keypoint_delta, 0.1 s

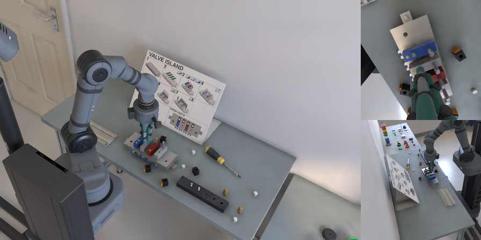R -63 1132 1044, 0 100 0, 20 0 98, 8. Base. Camera 2087, 5 69 72, 100 -7 0

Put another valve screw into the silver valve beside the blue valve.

R501505500501500505499500496 B500500500
